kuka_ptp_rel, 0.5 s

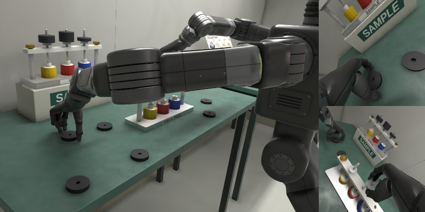R joints 98 24 -88 109 62 -75 65, 468 19 1039, 2 0 -100, 92 40 2, 24, tips 15 26 124, 24 65 125, 6 66 125, -10 43 56, -22 42 51. L joints 83 63 -100 86 66 -40 35, 559 393 869, 0 0 -100, -100 2 0, 75, tips 15 -2 124, 24 -92 125, 6 -92 125, -10 -40 66, -21 -39 60. Torso joints 306. Base. Camera -119 847 1272, 55 -76 -35, -79 -61 9

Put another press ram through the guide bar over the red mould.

R: PTP_REL {A1 -1.31, A2 0.19, A3 -0.72, A4 0.36, A5 -1.67, A6 0.64, A7 0.53}
R: GRIP(9.3)
L: GRIP(75.3)
